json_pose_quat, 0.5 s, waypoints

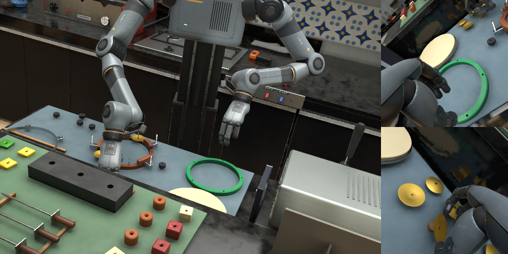R 642 -188 25, -1 1 -100, 100 10 -1, 31, tips 17 14 109, 27 79 110, 6 44 75, -13 40 67. L 396 146 123, 0 1 -100, -97 25 0, 34, tips 17 -22 123, 26 -72 124, 6 -72 125, -13 -40 67. Base. Camera 1632 66 815, -88 -4 -48, -12 98 14
{"right": {"position": [0.642, -0.188, 0.025], "rotation": [0.006, -0.671, -0.741, -0.001], "gripper": 0.031, "thumb": [0.017, 0.014, 0.109], "index": [0.027, 0.079, 0.110], "middle": [0.006, 0.044, 0.075], "ring": [-0.013, 0.040, 0.067]}, "left": {"position": [0.396, 0.146, 0.123], "rotation": [0.004, -0.614, 0.789, 0.003], "gripper": 0.034, "thumb": [0.017, -0.022, 0.123], "index": [0.026, -0.072, 0.124], "middle": [0.006, -0.072, 0.125], "ring": [-0.013, -0.040, 0.067]}, "base": [0.000, 0.000, 0.000]}

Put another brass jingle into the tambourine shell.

{"right": {"position": [0.642, -0.188, 0.018], "rotation": [0.005, -0.671, -0.741, -0.001], "gripper": 0.021, "thumb": [0.017, 0.020, 0.107], "index": [0.027, 0.073, 0.108], "middle": [0.006, 0.044, 0.073], "ring": [-0.013, 0.040, 0.065]}, "left": {"thumb": [0.017, -0.021, 0.123], "middle": [0.006, -0.072, 0.124]}}
